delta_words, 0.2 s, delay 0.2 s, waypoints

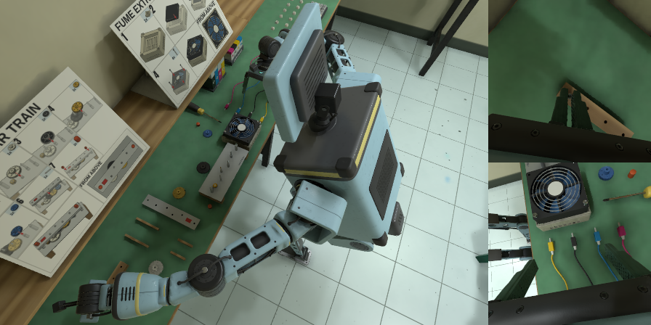R 54 988 877, -23 86 -45, -90 -1 44, 110. L -481 1047 58, -38 93 1, 2 0 100, 8. Base. Camera 1892, 0 88 48, 100 0 0

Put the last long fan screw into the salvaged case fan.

R right 0 tipaway 0 L up 7 close 8 B500500500
